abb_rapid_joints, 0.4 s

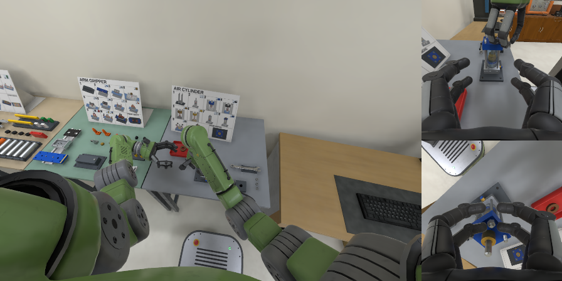R joints -43 16 19 82 113 156 100, 422 116 149, 0 0 -100, 57 82 0, 15, tips 19 -16 131, 18 15 131, -18 16 131, -18 -16 131. L joints 39 16 44 9 134 -165 41, 461 259 160, 0 -97 -26, -100 0 0, 72, tips 18 44 147, 18 -44 147, -18 -43 147, -18 44 146. Torso joints 813. Base. Camera 106 13 830, 58 8 -81, 14 -99 0
T_ROB_R: MoveAbsJ [-42.7,15.7,18.8,81.7,112.6,156.3,100.4], vmax, fine, tool0;
T_ROB_R: g_MoveTo 14.8;
T_ROB_R: Set_thumb [18.5,-15.6,130.8];
T_ROB_R: Set_index [18.4,15.2,130.6];
T_ROB_R: Set_middle [-18.4,16.0,130.6];
T_ROB_R: Set_ring [-18.4,-15.9,130.7];
T_ROB_L: MoveAbsJ [38.6,16.5,44.3,8.6,133.9,-164.6,40.9], vmax, fine, tool0;
T_ROB_L: g_MoveTo 72.2;
T_ROB_L: Set_thumb [18.4,44.0,146.6];
T_ROB_L: Set_index [18.4,-44.2,146.7];
T_ROB_L: Set_middle [-18.4,-43.4,146.9];
T_ROB_L: Set_ring [-18.4,44.3,146.4];
Set_torso [813.3];
Set_base [0.0,0.0,0.0];

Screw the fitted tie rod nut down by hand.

T_ROB_R: MoveAbsJ [-42.4,12.6,23.4,79.9,113.3,155.6,80.7], vmax, fine, tool0;
T_ROB_R: g_MoveTo 14.7;
T_ROB_R: Set_index [18.4,15.3,130.6];
T_ROB_R: Set_middle [-18.4,15.9,130.7];
T_ROB_R: Set_ring [-18.4,-16.0,130.7];
T_ROB_L: MoveAbsJ [38.6,16.6,44.1,8.6,133.9,-164.6,40.9], vmax, fine, tool0;
T_ROB_L: g_MoveTo 71.9;
T_ROB_L: Set_thumb [18.4,43.9,146.6];
T_ROB_L: Set_index [18.4,-44.3,146.7];
T_ROB_L: Set_middle [-18.4,-43.7,146.9];
T_ROB_L: Set_ring [-18.4,43.9,147.2];
